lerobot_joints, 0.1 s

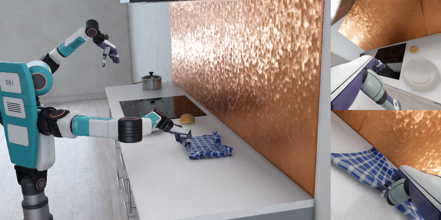R joints 111 86 -113 109 37 -68 82, 519 -542 929, 17 -18 -97, 68 -69 25, 0, tips 16 45 120, 16 59 122, 7 33 71, -8 29 64, -17 31 57. L joints 129 4 -71 61 77 -104 54, 560 -54 1314, 0 0 -100, -100 0 0, 93, tips 15 10 122, 21 -103 119, 4 -105 123, -13 -106 119, -28 -102 98. Torso joints 335. Camera -1073 -1524 1615, 79 55 -26, 56 -83 -5
{"right_j1.pos": 111.3, "right_j2.pos": 86.1, "right_j3.pos": -113.4, "right_j4.pos": 108.6, "right_j5.pos": 37.0, "right_j6.pos": -68.4, "right_j7.pos": 82.2, "right_grip.pos": 0, "right_thumb_x.pos": 15.9, "right_thumb_y.pos": 44.6, "right_thumb_z.pos": 119.5, "right_index_x.pos": 16.2, "right_index_y.pos": 58.8, "right_index_z.pos": 121.6, "right_middle_x.pos": 6.8, "right_middle_y.pos": 32.5, "right_middle_z.pos": 70.6, "right_ring_x.pos": -7.6, "right_ring_y.pos": 28.8, "right_ring_z.pos": 64.3, "right_little_x.pos": -17.2, "right_little_y.pos": 30.8, "right_little_z.pos": 56.9, "left_j1.pos": 128.7, "left_j2.pos": 4.3, "left_j3.pos": -70.9, "left_j4.pos": 60.7, "left_j5.pos": 77.0, "left_j6.pos": -104.2, "left_j7.pos": 54.1, "left_grip.pos": 100, "left_thumb_x.pos": 15.0, "left_thumb_y.pos": 9.7, "left_thumb_z.pos": 122.0, "left_index_x.pos": 21.2, "left_index_y.pos": -103.4, "left_index_z.pos": 119.1, "left_middle_x.pos": 4.0, "left_middle_y.pos": -104.9, "left_middle_z.pos": 122.9, "left_ring_x.pos": -12.5, "left_ring_y.pos": -105.6, "left_ring_z.pos": 119.4, "left_little_x.pos": -28.4, "left_little_y.pos": -101.5, "left_little_z.pos": 98.4, "t1.pos": 334.7}

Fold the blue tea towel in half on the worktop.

{"right_j1.pos": 111.2, "right_j2.pos": 85.9, "right_j3.pos": -113.5, "right_j4.pos": 108.4, "right_j5.pos": 37.0, "right_j6.pos": -68.1, "right_j7.pos": 82.3, "right_grip.pos": 0, "right_thumb_x.pos": 19.0, "right_thumb_y.pos": 68.8, "right_thumb_z.pos": 106.4, "right_index_x.pos": 22.2, "right_index_y.pos": 28.2, "right_index_z.pos": 107.5, "right_middle_x.pos": 6.6, "right_middle_y.pos": 32.6, "right_middle_z.pos": 69.4, "right_ring_x.pos": -7.7, "right_ring_y.pos": 29.4, "right_ring_z.pos": 63.1, "right_little_x.pos": -16.8, "right_little_y.pos": 30.8, "right_little_z.pos": 57.3, "left_j1.pos": 128.7, "left_j2.pos": 4.2, "left_j3.pos": -70.9, "left_j4.pos": 60.5, "left_j5.pos": 76.9, "left_j6.pos": -104.2, "left_j7.pos": 54.0, "left_grip.pos": 100, "left_thumb_x.pos": 15.0, "left_thumb_y.pos": 9.7, "left_thumb_z.pos": 122.0, "left_index_x.pos": 21.2, "left_index_y.pos": -103.4, "left_index_z.pos": 119.1, "left_middle_x.pos": 4.0, "left_middle_y.pos": -104.9, "left_middle_z.pos": 122.9, "left_ring_x.pos": -12.5, "left_ring_y.pos": -105.6, "left_ring_z.pos": 119.4, "left_little_x.pos": -28.4, "left_little_y.pos": -101.5, "left_little_z.pos": 98.4, "t1.pos": 334.6}
